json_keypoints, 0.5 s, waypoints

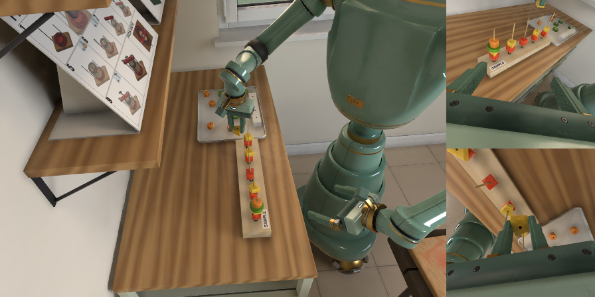R 465 -226 971, 0 0 -100, 52 -86 0, 27. L 486 162 972, 5 -89 -45, -100 -5 0, 110. Camera 986 400 1719, -41 -56 -72, -77 64 -6
{"right": {"points": [465.5, -226.8, 1090.7, 453.1, -206.3, 970.8, 477.4, -246.7, 970.7]}, "left": {"points": [480.8, 268.7, 1026.4, 421.6, 158.5, 971.9, 551.4, 165.3, 972.0]}}

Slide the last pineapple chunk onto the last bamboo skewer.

{"right": {"points": [486.6, -151.9, 1092.9, 466.1, -143.1, 972.9, 507.1, -161.2, 972.9]}, "left": {"points": [480.6, 268.6, 1026.5, 421.4, 158.4, 972.0, 551.3, 165.3, 972.1]}}
